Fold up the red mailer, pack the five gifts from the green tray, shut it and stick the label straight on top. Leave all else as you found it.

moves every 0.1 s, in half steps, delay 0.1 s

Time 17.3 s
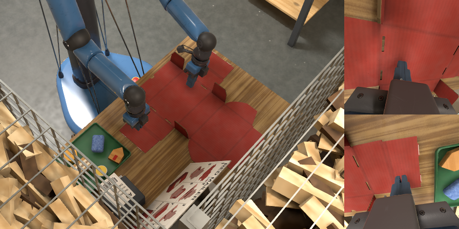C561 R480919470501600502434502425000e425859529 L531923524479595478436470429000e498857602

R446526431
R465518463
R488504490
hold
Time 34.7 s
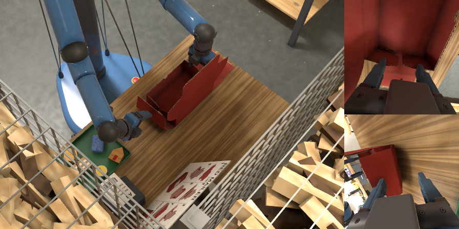C561 R487909472546571553453571447075e426853511 L540910535501600500425501566070e497857601

R502502498500500500500
R502502498
R512504508
R531508533
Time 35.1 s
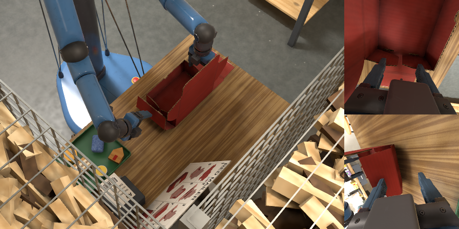C561 R487909472547571553453571447075e426853511 L540910535501600500425501566070e497857601

R547510553
R554508563
R550502559498500498500
R537490547492500492500
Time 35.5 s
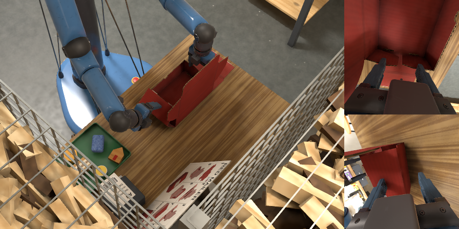C561 R497910484547571553453570446075e427856518 L540910535501600500425501566070e497857601

R527484535486500488497
R525492527476500485500
R525504525470502487495
R525512525470504489505
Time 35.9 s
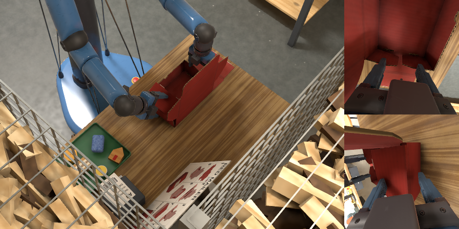C561 R503908492553573542460566437075e423859527 L540910535501600500425501566070e497857601

R520516519470504495507
R512516508468508505500
R508516500468512513505
R508518498470512517500
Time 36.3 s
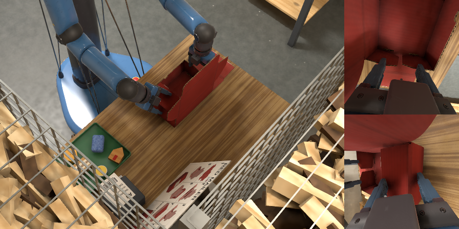C561 R506911495555581521456550425065e417861537 L540910535501600500425501566070e497857601

R508518496470512517497
R506518496470512513500
R504518494470512511496
R504518494472514511500
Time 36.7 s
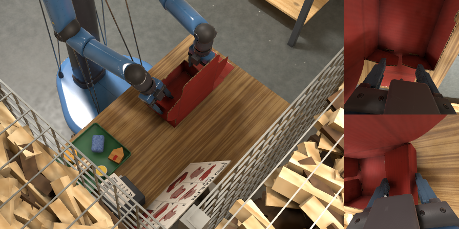C561 R507915495547588496445526421058e415862542 L540910535501600500425501566070e497857601

R504518494474512511494
R502518492478510507500
R502520492482508504494
R500520490482508504500
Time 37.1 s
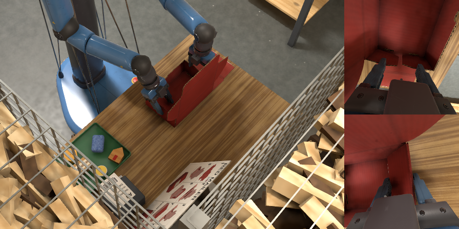C561 R508918493540588475437507423047e413862544 L540910535501600500425501566070e497857601

R500518490486508502490
R498516488490504498500
R494514486494500496490
R489506480498500498483
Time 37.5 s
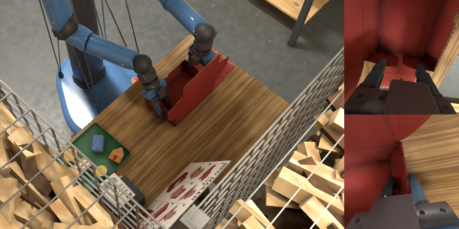C561 R507921491539585465434500425032e412862544 L540910535501600500425501566070e497857601

R488502482500500500490
R492502488500500502490 L502514502
R496502492498502502490
R498502494498502502492
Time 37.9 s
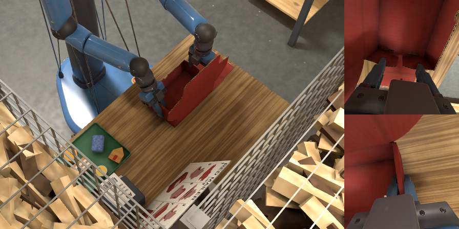C561 R506922489540585466434501425015e411862545 L540910535501600500425501566070e497857601

R498500496498500502493
R498500496498500502493
R498500496500500502493
R500500496500500500493
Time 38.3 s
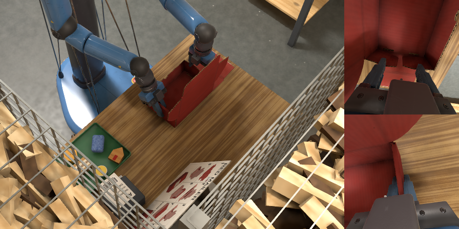C561 R505922488540585465434500425013e411862545 L540910535501600500425501566070e497857601

hold
hold
hold
hold
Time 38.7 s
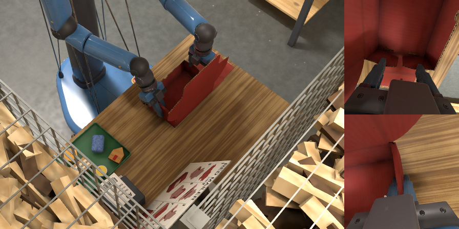C561 R505922488540585465434500425013e411862545 L540910535501600500425501566070e497857601

hold
hold
hold
hold
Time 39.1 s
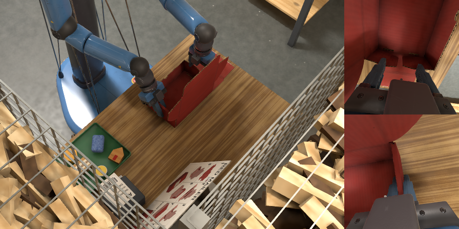C561 R505922488540585465434499425012e411862545 L540910535501600500425501566070e497857601

hold
R500502498500500500508
R498510498
R498520498
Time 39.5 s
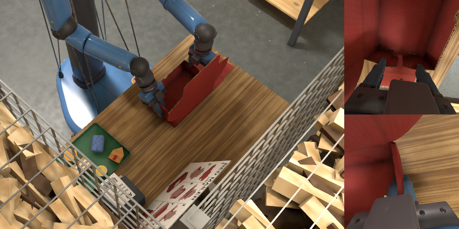C561 R505922488540585465434499425012e411862545 L540910535501600500425501566070e497857601

R498532498
R498542498
R498542498
R498542500
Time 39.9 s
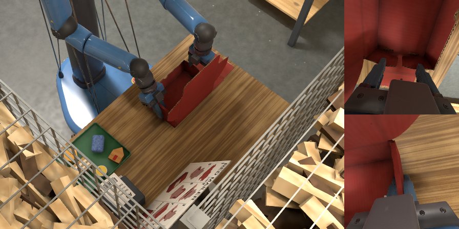C561 R505923488540584464434499425014e412862545 L540910535501600500425501566070e497856601

R498542500
R500542498502500500515
R500538498500500500510
R500528496498500498500
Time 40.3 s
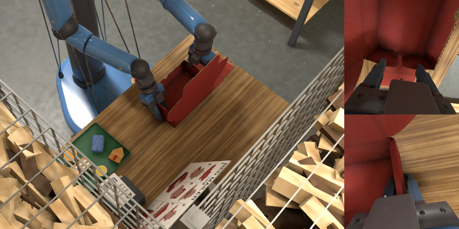C561 R505925489538586466434500425029e413862544 L540910535501600500425501566070e497856601

R500498496504502504500
R496466494508502510500
R500446496512500514505
R498448502519500521500
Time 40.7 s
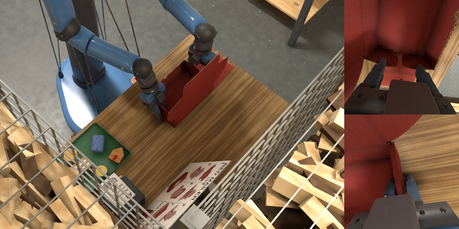C561 R504920488532590471434499425024e415862543 L540910535501600500425501566070e497857601

R498452502521500523500
R498456502521500525500
R498460506523500525500
R500464510523500525500
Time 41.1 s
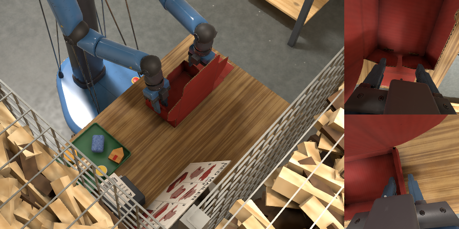C561 R503910489515598486434499425030e424860538 L540910535501600500425501566070e497857601

R513478522521500523500
R527496535518498518500
R521512525510498512500
R510520508504500504500
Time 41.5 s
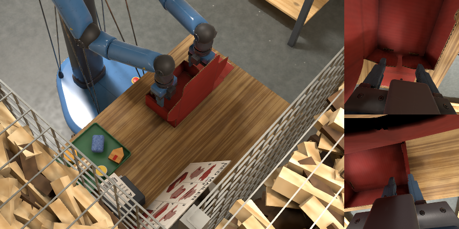C561 R506907495500600499434499425030e435857532 L540910535501600500425501566070e497857601

R504524500
R500524498
R502524498
R502528498
